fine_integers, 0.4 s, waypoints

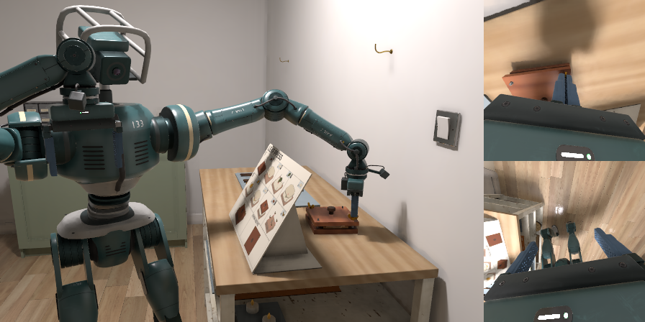R 397 -126 334, 0 0 -100, 0 -100 0, 110. L 381 673 69, 1 1 -100, 63 -78 0, 2. Base. Camera 1178 -250 516, -83 51 -23, 53 85 0
39742,-12559,33377,-31409,1,7,11000,38146,67347,6927,-29549,-10505,-196,171,0,0,0

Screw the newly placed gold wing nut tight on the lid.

39744,-12541,33385,-31416,-1,0,11000,37739,67384,6531,-31002,4896,0,37,-9,8,2
